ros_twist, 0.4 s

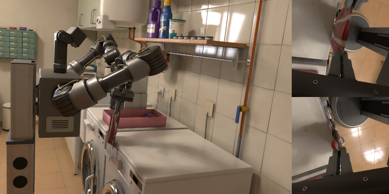R 333 -51 1024, -16 19 -97, -99 0 16, 4. L 332 53 1025, -15 -18 -97, -99 -1 15, 4. Base. Camera -46 -1429 1375, 35 92 -18, 94 -34 8

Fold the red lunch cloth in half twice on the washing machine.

right_twist: {linear: {x: 0.038, y: -0.002, z: -0.042}, angular: {x: 0.00, y: 0.00, z: 0.00}}
right_gripper: {position: 0.000}
left_twist: {linear: {x: 0.041, y: -0.001, z: -0.041}, angular: {x: 0.00, y: 0.01, z: 0.00}}
left_gripper: {position: 0.005}
cmd_vel: {linear: {x: 0.000, y: 0.000}, angular: {z: 0.000}}
